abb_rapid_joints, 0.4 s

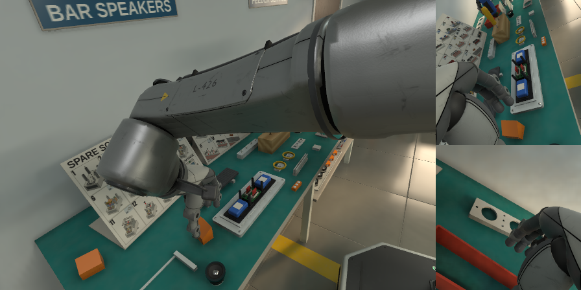R joints 33 63 -41 90 38 -60 59, 701 -505 84, 0 0 -100, 93 -37 0, 86, tips 10 0 134, 25 102 136, 7 103 135, -11 103 131. L joints 83 89 -96 88 144 -63 -81, 566 485 218, 0 0 -100, -21 98 0, 66, tips 12 -10 134, 26 -92 135, 7 -92 135, -11 -44 71. Torso joints 704. Base. Camera 347 744 565, 48 -73 -49, -86 -49 -11
T_ROB_R: MoveAbsJ [32.8,62.5,-40.8,89.7,38.0,-60.1,58.6], vmax, fine, tool0;
T_ROB_R: g_MoveTo 86.2;
T_ROB_R: Set_thumb [10.4,0.1,133.5];
T_ROB_R: Set_index [24.6,102.4,135.6];
T_ROB_R: Set_middle [6.6,102.6,135.0];
T_ROB_R: Set_ring [-11.4,102.9,131.1];
T_ROB_L: MoveAbsJ [83.5,89.4,-95.6,88.0,144.0,-62.9,-81.0], vmax, fine, tool0;
T_ROB_L: g_MoveTo 66.2;
T_ROB_L: Set_thumb [11.9,-9.7,133.6];
T_ROB_L: Set_index [25.7,-92.0,135.1];
T_ROB_L: Set_middle [6.7,-92.3,135.4];
T_ROB_L: Set_ring [-10.6,-43.7,71.3];
Set_torso [704.4];
Set_base [0.0,0.0,0.0];

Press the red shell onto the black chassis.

T_ROB_R: MoveAbsJ [32.3,61.4,-41.1,88.4,36.8,-59.0,58.7], vmax, fine, tool0;
T_ROB_R: g_MoveTo 79.1;
T_ROB_R: Set_thumb [10.4,7.2,134.0];
T_ROB_R: Set_index [24.6,99.5,136.1];
T_ROB_R: Set_middle [6.6,100.0,135.5];
T_ROB_R: Set_ring [-11.4,100.5,131.1];
T_ROB_L: g_MoveTo 66.4;
T_ROB_L: Set_thumb [12.2,-9.8,133.6];
T_ROB_L: Set_index [25.7,-91.6,135.1];
T_ROB_L: Set_middle [6.6,-92.5,135.4];
T_ROB_L: Set_ring [-10.5,-43.7,71.4];
Set_base [0.0,-0.1,0.0];
